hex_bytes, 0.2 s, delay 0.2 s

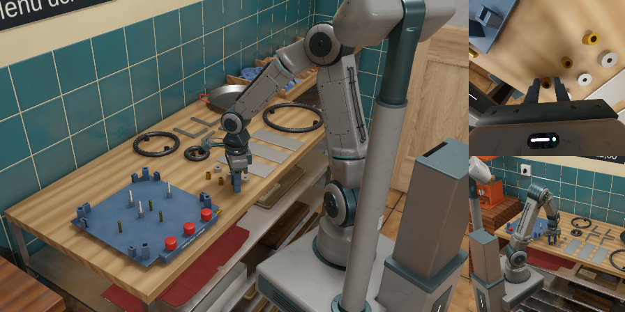R 5 826 1170, 0 100 0, -19 0 98, 29. Base. Camera 845, 0 53 85, 100 0 0

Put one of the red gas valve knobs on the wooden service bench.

8127F56DE800800800BC4800800800
